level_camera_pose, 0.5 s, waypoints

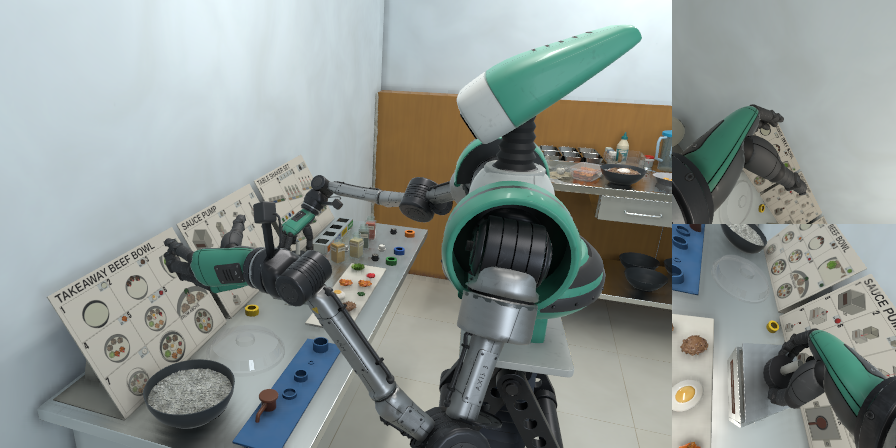R -107 670 1503, 1 100 -1, -82 1 -58, 52, tips 14 11 125, 24 79 125, 6 78 125, -10 40 66, -21 40 59. L -204 326 814, -34 -10 94, 91 -28 30, 96, tips 15 12 123, 21 -106 124, 4 -106 125, -13 -107 122, -28 -104 102. Base. Camera 797, 0 35 94, 100 -1 0
R473667626501600499418501442052t500500500i500500500m500500500r500500500l500500500 L449581453466490594591472530096t500500500i500500500m500500500r500500500l500500500 B500500500

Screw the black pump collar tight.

R473668626500600498404500527032t502518498i499491499m500491498r500500497l500500497
